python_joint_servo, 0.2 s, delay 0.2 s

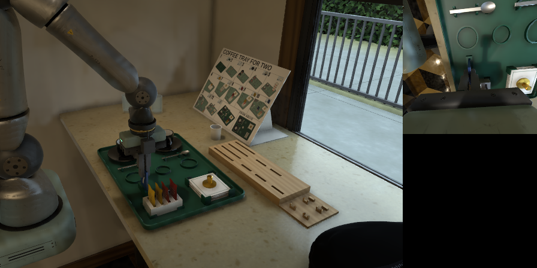R joints 8 -1 -9 138 0 43 74, 327 -87 72, -1 1 -100, 100 -2 -1, 4. Torso joints 521. Base. Camera 39 -835 566, 48 77 -43, 86 -51 3
arm.servo_j([0.133, -0.026, -0.164, 2.415, -0.001, 0.759, 1.294])
arm.gripper.move(0.004)
torso.move(0.521)
base.move(0.000, 0.000, 0.000)

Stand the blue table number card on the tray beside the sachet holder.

arm.servo_j([0.132, -0.027, -0.163, 2.416, -0.003, 0.758, 1.296])
arm.gripper.move(0.016)
